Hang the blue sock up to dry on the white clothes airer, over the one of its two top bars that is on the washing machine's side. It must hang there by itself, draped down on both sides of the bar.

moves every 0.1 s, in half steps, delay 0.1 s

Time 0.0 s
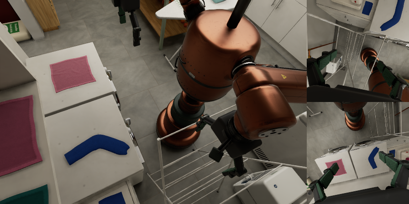C560 R482617399500600500544500410138e511570479 L554633285500600500456500590138e636587316

hold
R498514492498508501500 L514500492
R494536477496520502496 L532500474
R490564458492532502500 L555500457
R488582444490542502493 L572500441
R487594438489548501500e489514476 L582500434
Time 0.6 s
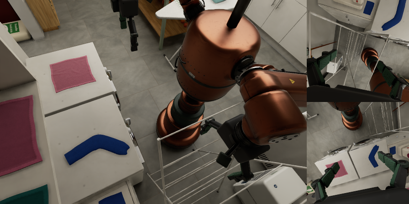C560 R481623395499600498534498406133e511571478 L559633281500600500456500590138e638589314

R486600436487552501494 L585500430
R484602437487554501500 L587500431
R486602436487554500494 L585498432e542544476
R483602435487554500500 L585500432e539534484
R485604434486554498495e475530465 L585500432e534524493
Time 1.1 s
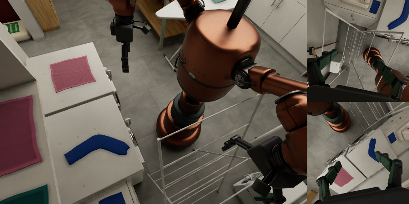C560 R478642382497600491500491400121e508574472 L576633268499600500456499590138e648599308

R483604435484554499500e469538466 L581500436e530516499
R484604437483552497495e471540465 L573500444e523508503
R484602437483552497500 L554498460e516502506
R485602439485552496495 L533498476
R487604438484552494500
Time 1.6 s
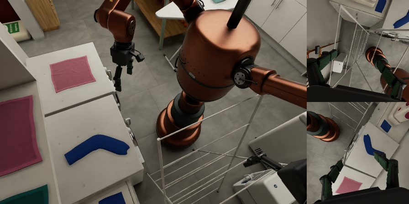C560 R475662370494598483465482408111e503580464 L589633257499600501456499590138e654603307

R485604439484552494495e475546454
R484606441483552492500e470554459
R484606441483552492495e473556455
R486606440483552492500
R486606440482552490495
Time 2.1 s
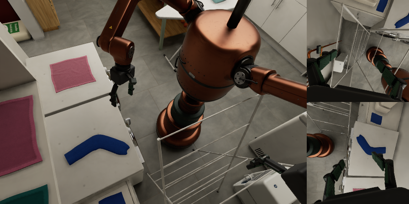C560 R472682358492597476435477428100e499590455 L591633256500600500456500590138e654603307

R486606440482552490500
R487606442482552489495e480568452
R486608445482550489500e481572454
R486608445482550489495
R487608447482550489500
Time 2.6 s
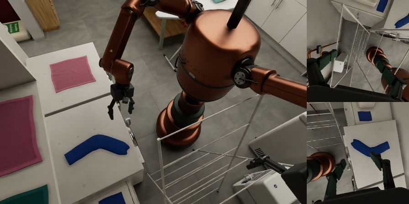C560 R469703346490595469413476457090e496602445 L591633256500600500456500590138e654602308

R487608447481550487495
R487608449481550487500
R486610451480550485495
R486612451480550485500e490600463
R488614455479548483495
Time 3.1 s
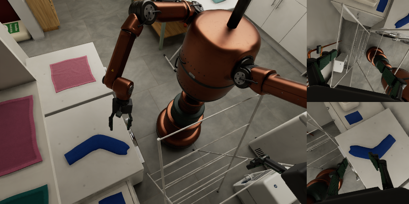C560 R467722337487592463403481487079e494617435 L591633256500600500456500590138e654602308

R489614457479548483500
R489614461481548482495
R489606467481544482500
R492594473483538486500
R494568483486528489500
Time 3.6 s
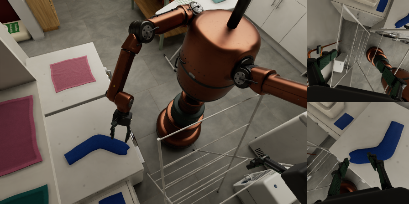C560 R465746328485588455403495523070e493637429 L591633256500600500456500590138e654603308

R496540491
hold
hold
hold
hold
hold
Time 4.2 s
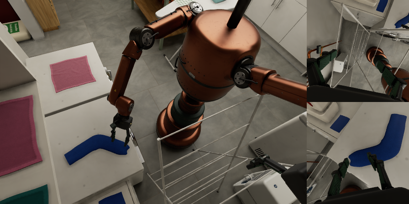C560 R464753326484587453405500532070e494646428 L591633256500600500456500590138e654602308

hold
L501498502
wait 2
R499528489e503544497 L499498503
R497558479e511586491
R498588472e522626486
R496598473e533636485
R496590482e536622488
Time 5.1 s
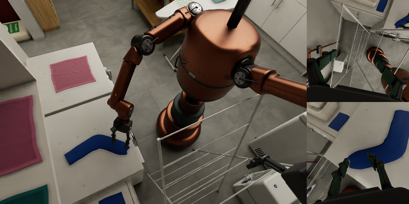C560 R464761323484587453405500532070e495656427 L591632256500600500456500590138e654602308

R498572490e533596491
R498544496e522560494
R500524500
hold
R503510501
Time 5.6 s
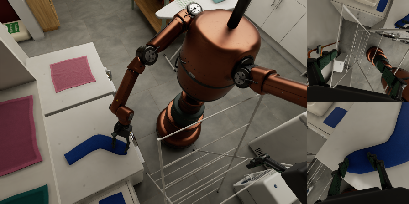C560 R463771321484586452405500532070e500673425 L591632256500600500456500590138e654602308

hold
hold
R503508503502500499490
R503508503502500499490
R503510501502500499490
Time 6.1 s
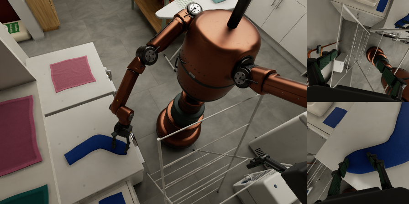C560 R463771321483586452405500533069e500673425 L591632256500600500456500590138e654602308

R503510503500500500490
R505510502499500498490
R503510503501500497490
R503512503501500497490
R505512502502500499490
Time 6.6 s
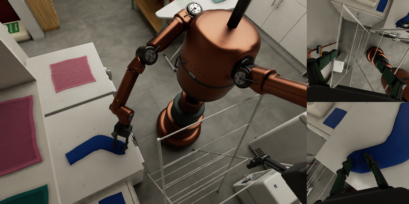C560 R463771321483586452406500533047e500673425 L591632256500600500456500590138e654602308

R506512504502500499490
R508512503502498499490
R506512504501498497490
R506512504501498497490
R504510505501500497490
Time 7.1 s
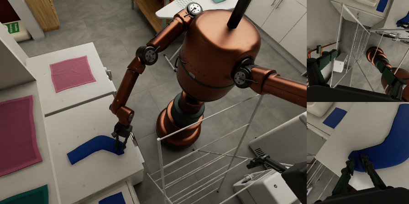C560 R463771321483586452406499533025e500673425 L591632256500600500456500590138e654602308

R505510502501500497490
R505510502502500499492
R505510502502500499493
R504510505502500499495
hold
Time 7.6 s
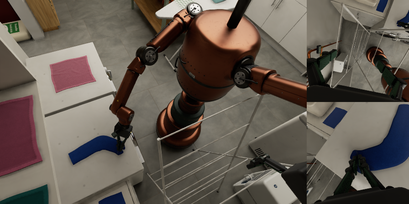C560 R463771321483586452406500533006e500673425 L591633256500600500456500590138e654602308

hold
hold
R502508504502498499490
hold
R503504505501500497500
R503480507497504493500
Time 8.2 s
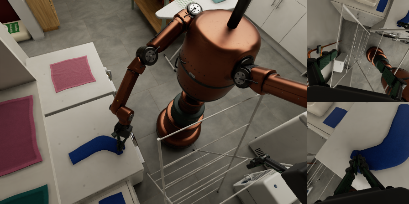C560 R463771321483586452405500533005e500673425 L591633256500600500456500590138e654602308

R507448510492506488500
R508408512487510482500
R508374514483512477500
R513358518483514473500
R517350518482514471500
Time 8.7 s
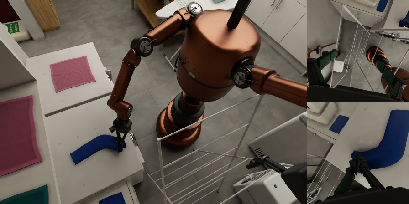C560 R464761322487585449407508537004e493662430 L591633256500600500456500590138e654602308

R518348520480514472500
R520348524480514472500
R523350527480514472500
R527350530480514472500
R528352533480514470500
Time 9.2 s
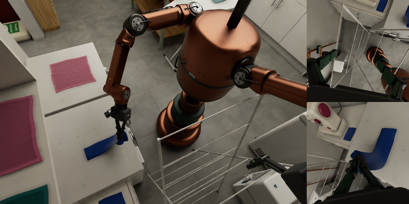C560 R468731327497579439416531544004e483641443 L591633256500600500456500590138e654602308

R532354536480516470500
R535356539479516468500
R537358542478516466500
R540358543478516466500 L501498502
R541360547478516466500
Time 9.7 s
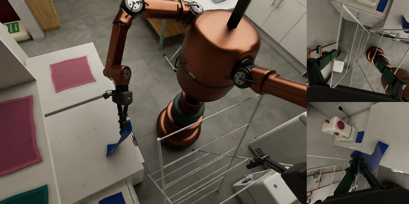C560 R473706333503571430427550547004e479626460 L591633256500600500456500590138e654602308

R544362548479518468500
R545364550477518469500
R548366551477516469500
R548366553477516469500
R549368554480516470500
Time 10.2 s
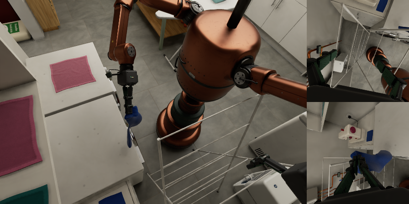C560 R482677343508557418447572545004e478615479 L591632256500600500456500590138e654602308

R548370553480516470500
R546382547481514473500
R541400541483512477500
R526432528488508483500
R515462517
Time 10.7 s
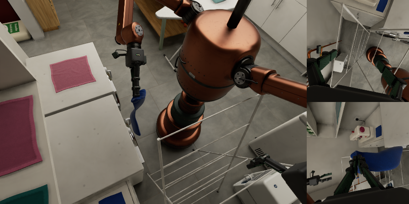C560 R491654352508545411465585540004e481607496 L591632256500600500456500590138e654602308

hold
hold
hold
hold
hold
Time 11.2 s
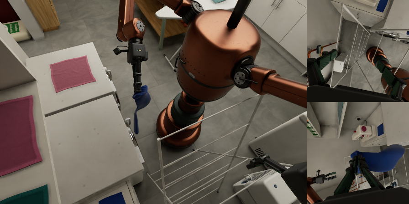C560 R492651354509543410468587539004e482606499 L591632256500600500456500590138e654602308

R500500500
hold
hold
hold
hold
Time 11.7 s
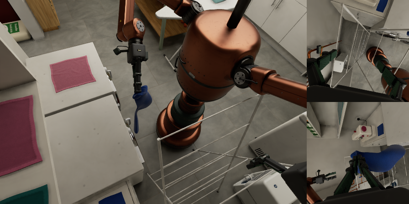C560 R492651354509543410468587539004e482606499 L591632256500600500456500590138e654602308

hold
hold
hold
hold
hold
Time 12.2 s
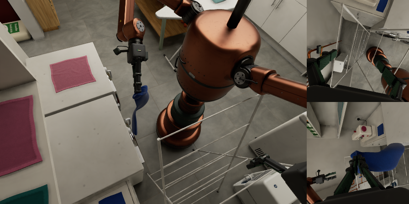C560 R492651354509543410468587539004e482606499 L591632256500600500456500590138e654602308

hold
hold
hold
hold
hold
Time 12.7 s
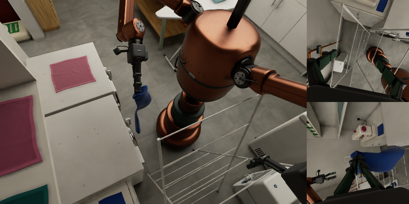C560 R492651354509543410468587539004e482606499 L591632256500600500456500590138e654602308

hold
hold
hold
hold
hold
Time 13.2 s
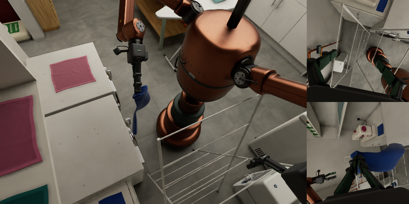C560 R492651354509543410468587539004e482606499 L591632256500600500456500590138e654602308

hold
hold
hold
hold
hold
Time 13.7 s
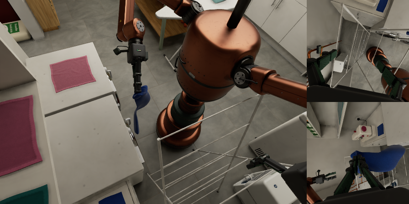C560 R492651354509543410468587539004e482606499 L591632256500600500456500590138e654602308

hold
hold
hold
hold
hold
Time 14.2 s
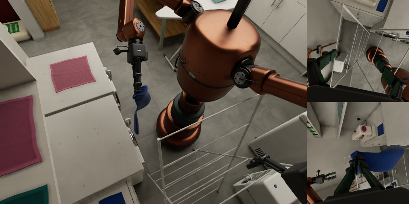C560 R492651354509543410468587539004e482606499 L591632256500600500456500590138e654602308

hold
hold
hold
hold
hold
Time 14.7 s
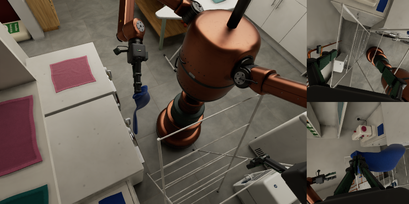C560 R492651354509543410468587539004e482606499 L591632256500600500456500590138e654602308

R517466499496500495500
R535432495492500493500
R554396493489500490500
R568376491486500489500
R574366488483500488500
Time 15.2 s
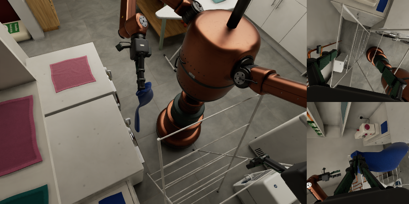C560 R497641353510540409471589536004e484603500 L591632256500600500456500590138e654602308

R576362487483500486500
R578360482482500484500
R579362479482500484500
R581362474480500485500
R582364469480500485500
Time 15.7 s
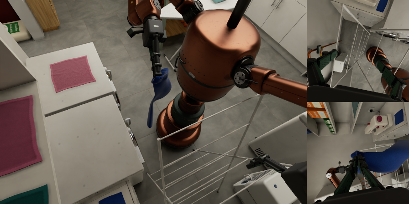C560 R511615350513529405480594526004e490593500 L591632256500600500456500590138e654602308

R585370459479500483500
R587374449477498484500
R588384438480500485500
R588394424481500487500
R588408409483500488500
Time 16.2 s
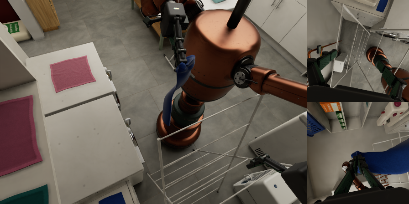C560 R527591340516515402489599513004e496584492 L591632256500600500456500590138e654602308

R589426397486500489500
R586454386486500489500
R581486379486500489500
R570532384
R557574399494500496500
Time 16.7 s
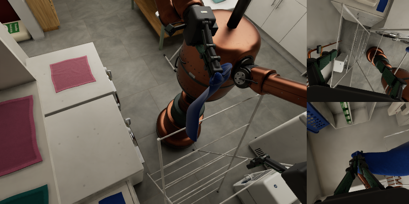C560 R544580320517506402496600505004e504578471 L591632256500600500456500590138e654602308

R540612424
R526634451501500502500
R512648479
R501652502503500503500
R488652527503500503500
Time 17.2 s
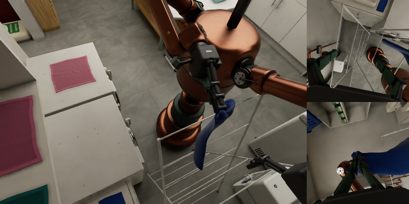C560 R551599307516505401497600504004e502588452 L591633256500600500456500590138e654602308

R477644550503500503500
R466630575503500503500
R456612595e432566567
R447594610e434560587
R443584621
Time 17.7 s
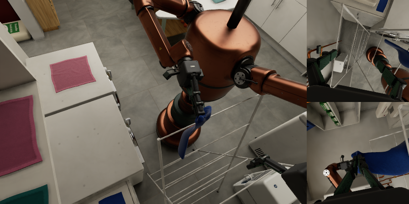C560 R545628318516507402495600506004e490603454 L591633256500600500456500590138e654602308

R440580624503498501500
R441584622
R445596611503498503500
R454612596503500503500e460586591
R465630573504500505500
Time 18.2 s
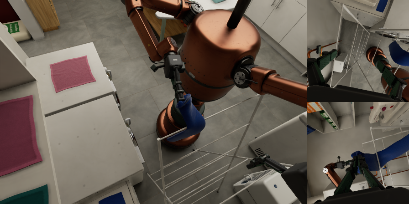C560 R534645341516509402494599508004e478616475 L591632256500600500456500590138e654602308

R479642549506500504500
R492648517507500506500
R506646493507500506500e486592465
R513626476507500506500e495574445
R516600468506500504500e499556441
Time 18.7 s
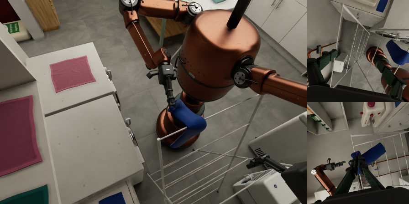C560 R531672347516512402491599511004e473635481 L591632256500600500456500590138e654602308

R513564476e501530455
Re502516475
R503514497
hold
hold
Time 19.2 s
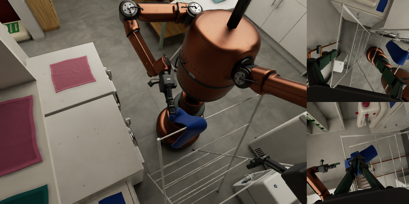C560 R533682343516515402489599513004e473643474 L591632256500600500456500590138e654602308

hold
hold
hold
hold
R499500503500500500536
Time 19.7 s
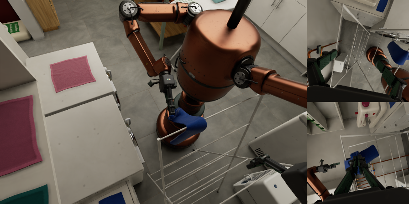C560 R533682343516515402489599513004e473643473 L591632256500600500456500590138e654602308

hold
hold
R500498500
hold
hold
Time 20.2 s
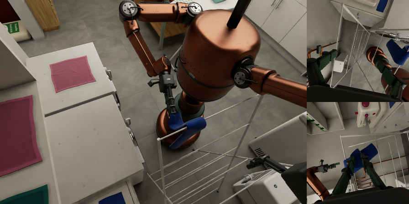C560 R533682343516515402489599513029e473643474 L591632256500600500456500590138e654602308

hold
hold
R497500503500500500520
R481498515
R460496532500500500533
